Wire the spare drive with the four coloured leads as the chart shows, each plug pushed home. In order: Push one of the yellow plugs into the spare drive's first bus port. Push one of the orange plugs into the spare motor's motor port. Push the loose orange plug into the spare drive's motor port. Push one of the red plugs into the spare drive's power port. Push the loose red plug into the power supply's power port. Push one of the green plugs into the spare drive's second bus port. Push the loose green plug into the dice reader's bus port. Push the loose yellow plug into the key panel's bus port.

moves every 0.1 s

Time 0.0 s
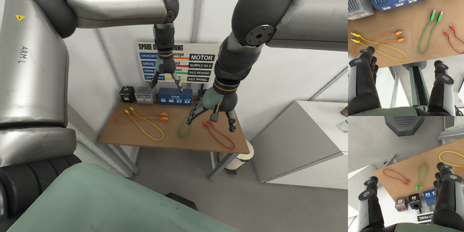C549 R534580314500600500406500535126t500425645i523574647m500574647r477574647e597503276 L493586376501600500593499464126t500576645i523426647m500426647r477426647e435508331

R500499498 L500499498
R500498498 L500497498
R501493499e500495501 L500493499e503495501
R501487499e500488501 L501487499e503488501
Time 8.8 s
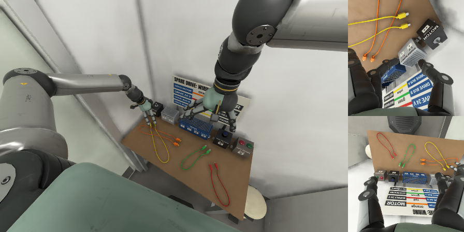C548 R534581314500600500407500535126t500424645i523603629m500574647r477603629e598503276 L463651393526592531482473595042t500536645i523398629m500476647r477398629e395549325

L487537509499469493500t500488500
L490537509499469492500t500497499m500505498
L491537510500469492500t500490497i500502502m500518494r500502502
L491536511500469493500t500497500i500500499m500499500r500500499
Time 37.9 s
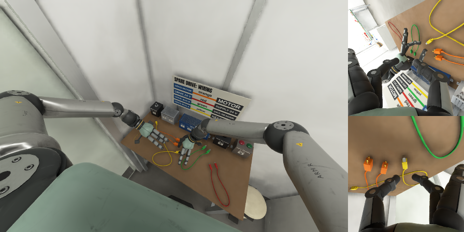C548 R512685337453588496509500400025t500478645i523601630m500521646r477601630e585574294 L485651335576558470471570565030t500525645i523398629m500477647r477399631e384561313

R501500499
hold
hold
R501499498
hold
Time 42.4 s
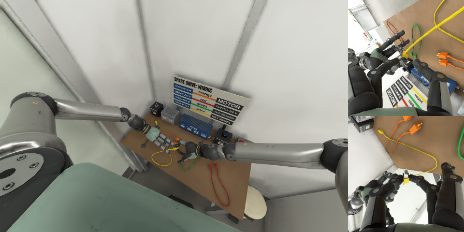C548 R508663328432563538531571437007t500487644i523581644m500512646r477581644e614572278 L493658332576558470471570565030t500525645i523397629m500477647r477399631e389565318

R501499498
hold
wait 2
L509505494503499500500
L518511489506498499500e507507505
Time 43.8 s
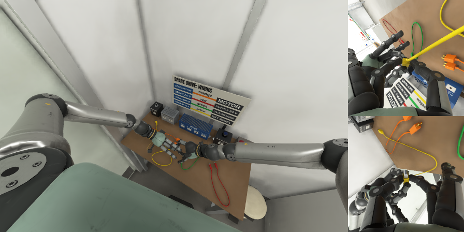C548 R508663328432563538531571437007t500487644i523581644m500512646r477581644e614572278 L501663328577559475471567568015t500518645i523397629m500485647r477400632e393569321

Lt500495500m500500499
Lt500496498m500509496
Lt500486493i500505504m500525487r500501500
Lt500477488i500506505m500538477r500503503
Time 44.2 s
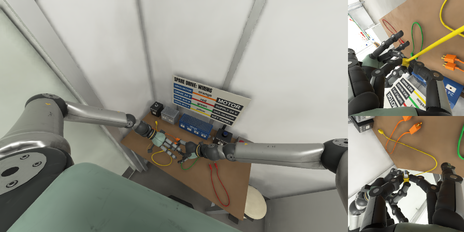C548 R508663328432563538531571437007t500487644i523581644m500512646r477581644e614572278 L501663328577559475471567568011t500515644i523398630m500487646r477401632e393569321

Rt500518491m500470483 Lt500475486i500506505m500540474r500506505
R501498498t500506498m500489496 L501497499i500506505r500506504
R501496498t500499500m500500501 L501496499i500506505r500506504
Rm500501500 Li500507505r500504503
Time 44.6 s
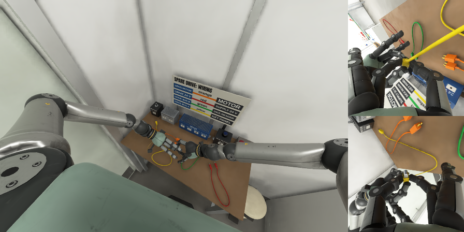C548 R508662328432563538531571437009t500486644i523581644m500513646r477581644e614572277 L501663328577559475471567568009t500514644i523405636m500488646r477409638e393569321

L500498499i500507505r500506504
R503497498t500500499m500500499 L499498499
R506494496t500498499m500502499 L497497500t500476487i500504503r500503502
R512490492t500493500i500507496m500507500r500507496 L494494501r500501501
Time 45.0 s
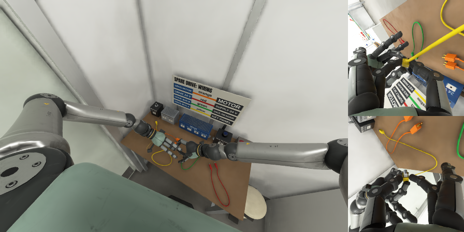C548 R509661327432563538530571437013t500484644i523581644m500514646r477581644e616571277 L501662329577559475471567568009t500514644i523412641m500488646r477413641e393569320

R517485489t500491500i500512492m500508500r500512492e519495483 L491491502i500501500r500501500
R525480486t500493501i500513492r500513492e527493474 L490492502i500499499r500500499
R532479482t500497501i500513491r500513491e530486470 L492493501
R536479482t500499501i500511492r500511492e528482469 Lr500503501
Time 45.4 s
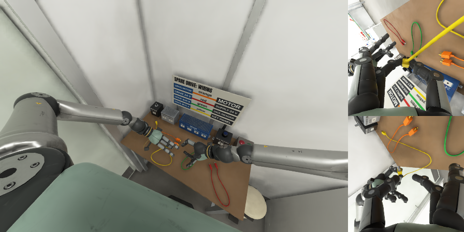C548 R520653322432563538530571437028t500476644i523594636m500522646r477594636e626566266 L497659330577559475471567568009t500514644i523416643m500488646r477414641e389566318

R537481482i500508494r500508494 L503499498501499501500r500506503
R539483483e526489459 L523502493503497503500
R539484484i500502498r500502498 L545505488506494506500r500506503
R536485485i500502498r500502498 L554511491510490510500
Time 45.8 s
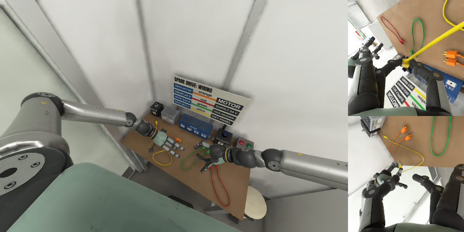C548 R536646315432563538531571437028t500476645i523601631m500522646r477601631e638560249 L506660328575563481465563569009t500514644i523416643m500488646r477420644e394568321

R532486488 L553516497513485513500e544517526
R523491491i500503497r500503497 L549521504515483515500e554520527
R513494494 L545523511516482516500e564524524
R505497497 L541527517517482516500e572526519
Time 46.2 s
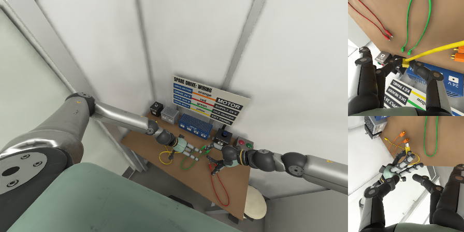C548 R546642311432563538530571437028t500476645i523600631m500522646r477600631e642556238 L527670330560579512437537568009t500514644i523416643m500488646r477422645e416578333

L536530524517482516500e576527511
L527531532516484514500e569525503
L516529538514486512500e556520497
L498526543510489510500
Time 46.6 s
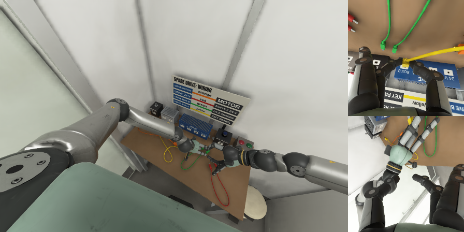C548 R546641311432563538530571437028t500476645i523600631m500522646r477600631e641556238 L539682342539583540419511558009t500514644i523416643m500488646r477422645e444588334

L485521543506493506500
R498499499 L488512531503497503500
L498505520
L504500510
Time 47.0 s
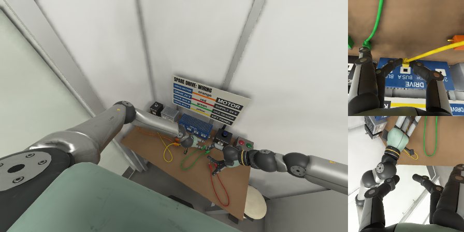C548 R547641311432563538530571437028t500476645i523600631m500522646r477600631e642556237 L536690358529582549414500551009t500514644i523416643m500488646r477422645e448589334

L503499505
hold
hold
hold
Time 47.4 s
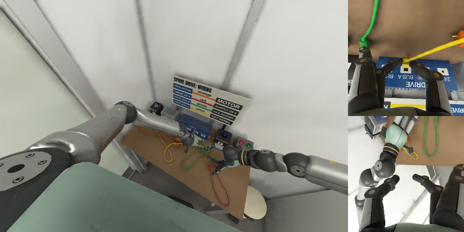C548 R547641311432563538530571437028t500476645i523600631m500522646r477600631e641556237 L537690360529582549414499551009t500514644i523416643m500488646r477422645e448589334

hold
L499499500
R498500499 L499499500
R497500500 L498499501
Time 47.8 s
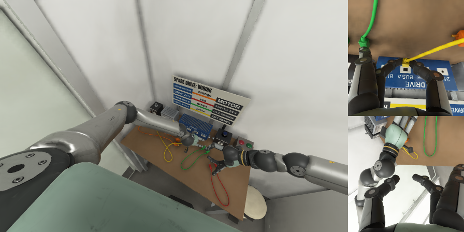C548 R547642311432563538530571437028t500476645i523600631m500522646r477600631e642556238 L537690360529582549414499551009t500514644i523416643m500488646r477422645e449589334

hold
hold
hold
L501498503501500498500
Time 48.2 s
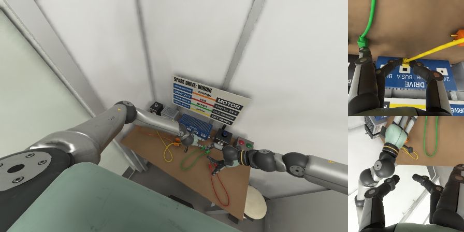C548 R546642311432563538530571437028t500476645i523600631m500522646r477600631e641556238 L537690361529582549414500551009t500514644i523416643m500488646r477422645e448589334

L504498507503500495500
L504498508503500495500
L502498507502501496500
L501498504
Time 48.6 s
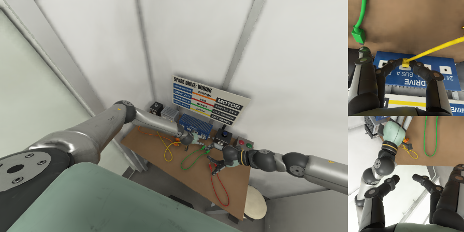C548 R546642311432563538530571437028t500476645i523600631m500522646r477600631e641556238 L539689364534578552414503552009t500514644i523416643m500488646r477422645e448589334

hold
hold
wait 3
L499500498
hold
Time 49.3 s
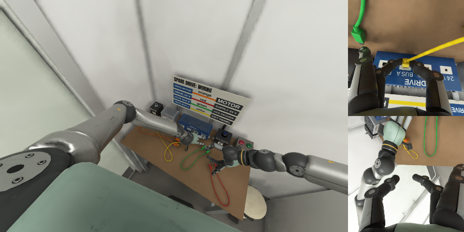C548 R546642311432563538530571437028t500476645i523600631m500522646r477600631e641556238 L539689364534578552415503552009t500514644i523416643m500488646r477422645e448589334

hold
hold
L500499500500501500500
L500499502500503499500
L500499503500503499500e501496502
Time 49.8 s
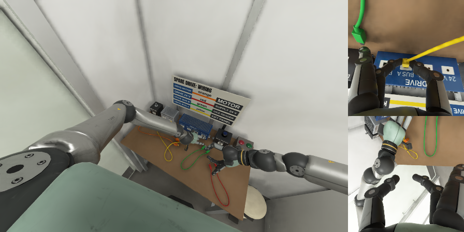C548 R546642311432563538530571437028t500476645i523600631m500522646r477600631e641556238 L539689364536578551416504554009t500514644i523416643m500488646r477422645e447589334

L500499504e504496502
L502499504
L501500503
L501499503
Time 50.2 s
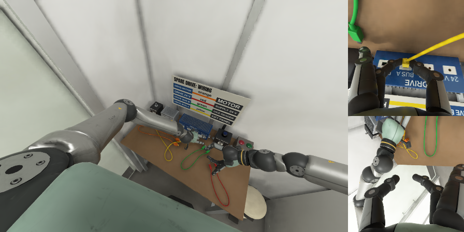C548 R546642311432563538530571437028t500476645i523600631m500522646r477600631e641556238 L540690366537578550416504555009t500514644i523416643m500488646r477422645e448588335

L502498504500502500500
L502498505500503500500
L502498506500503500500
L503498506500503500500
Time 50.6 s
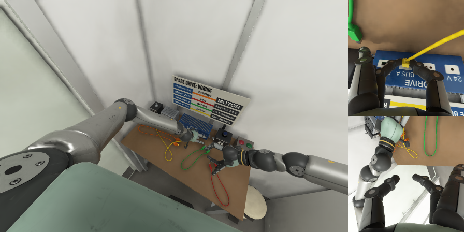C548 R546642311432563538530571437028t500476645i523600631m500522646r477600631e642556238 L541690368538579548419504558009t500514644i523416643m500488646r477422645e449587335

L504497507501502499500
L505496508501501499500
L506496509
L507496510
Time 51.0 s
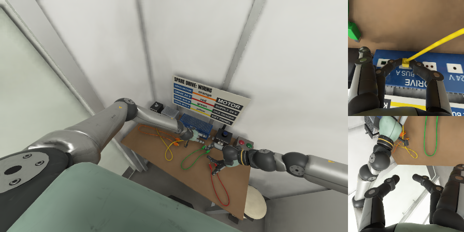C548 R546642311432563538531571437028t500476645i523600631m500522646r477600631e642556239 L542689369539579548420504560009t500514643i523416643m500487646r477422645e450587336

L506496509
hold
L504496508
L503497506
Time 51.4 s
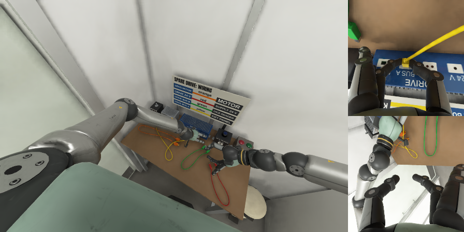C548 R547642311432563538531571437028t500476645i523600631m500522646r477600631e642556239 L542689370539579547420504560009t500514643i523416643m500487646r477422645e450587336

L502497504
L502497503
L502497503
R499499499
hold
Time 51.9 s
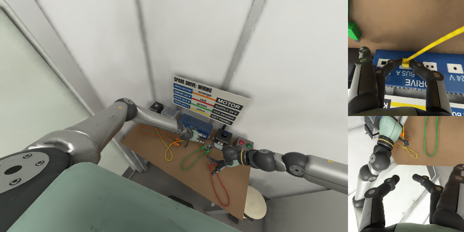C548 R546642311432563538530571437028t500476645i523600631m500522646r477600631e642556238 L542689369539579548420504559009t500514643i523416643m500487646r477422645e449587335

hold
L501497502
L500497500
L500498500
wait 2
